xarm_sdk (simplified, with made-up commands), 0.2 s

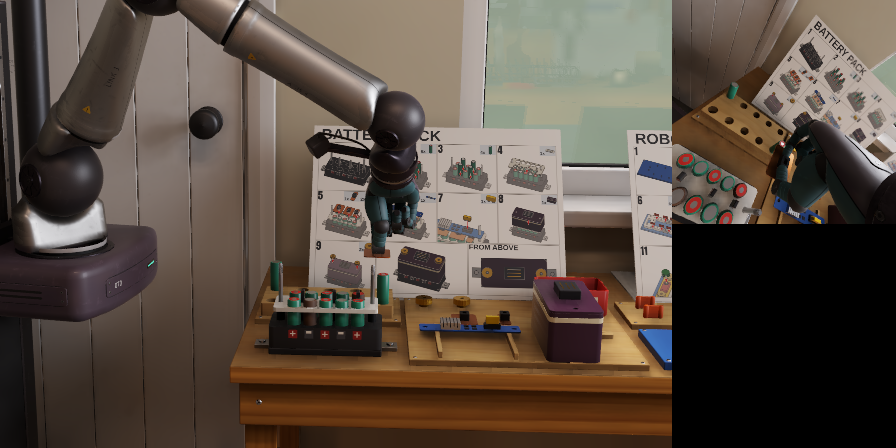R 510 79 112, -1 0 -100, -17 99 0, 5, tips 18 32 106, 19 61 108, 7 44 63, -10 41 57, -22 41 52. Base. Camera 734 -1326 475, -20 96 -22, 98 20 1
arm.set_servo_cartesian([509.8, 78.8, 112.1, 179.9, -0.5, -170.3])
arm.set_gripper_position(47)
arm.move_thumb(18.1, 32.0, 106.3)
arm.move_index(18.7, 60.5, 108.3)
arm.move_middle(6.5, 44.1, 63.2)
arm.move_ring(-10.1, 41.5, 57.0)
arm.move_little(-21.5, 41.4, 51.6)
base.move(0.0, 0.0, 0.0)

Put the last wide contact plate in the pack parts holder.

arm.set_servo_cartesian([554.5, 117.8, 90.4, 179.9, -0.1, -170.4])
arm.set_gripper_position(0)
arm.move_thumb(18.7, 38.6, 102.8)
arm.move_index(19.1, 52.6, 103.9)
arm.move_middle(6.5, 44.3, 62.8)
arm.move_ring(-10.4, 41.7, 56.8)
arm.move_little(-20.9, 40.6, 52.0)
base.move(-0.1, 0.1, 0.0)
